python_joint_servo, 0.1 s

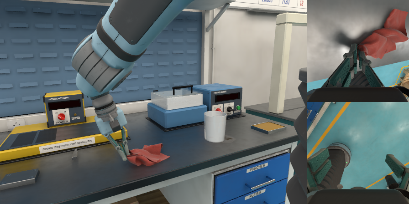R joints 68 21 46 9 -115 -16, 521 -387 269, 0 0 -100, 0 -100 0, 120. L joints 18 52 42 67 -75 4, 340 552 45, 21 -20 -96, 68 -68 29, 2. Torso joints 431. Camera -171 233 339, 90 37 -21, 37 -93 -4
right.servo_j([1.186, 0.375, 0.804, 0.152, -2.011, -0.285])
right.gripper.move(0.120)
left.servo_j([0.318, 0.909, 0.732, 1.176, -1.309, 0.069])
left.gripper.move(0.002)
torso.move(0.431)

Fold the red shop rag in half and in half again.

right.servo_j([1.186, 0.376, 0.806, 0.153, -2.012, -0.285])
left.servo_j([0.217, 0.927, 0.847, 1.150, -1.302, 0.159])
left.gripper.move(0.000)
